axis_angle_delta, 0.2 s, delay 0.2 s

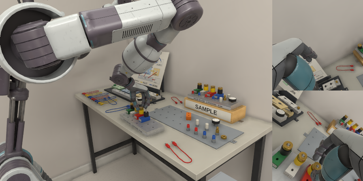R 555 -8 945, 6 -2 -100, 100 -1 6, 26, tips 21 35 153, 34 81 155, 9 81 154. L 752 159 1326, 0 0 -100, -100 0 0, 119, tips 22 14 152, 30 -130 154, 6 -130 154. Camera -125 -869 1372, 58 76 -29, 78 -62 -7

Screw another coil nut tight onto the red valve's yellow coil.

right position: -0.2 -0.1 0.2; rotation: 0.03 0.01 1.00 45.0; thumb: -0.1 0.0 0.0
left position: 0.0 0.1 0.0; rotation: 0.84 0.44 0.32 0.1
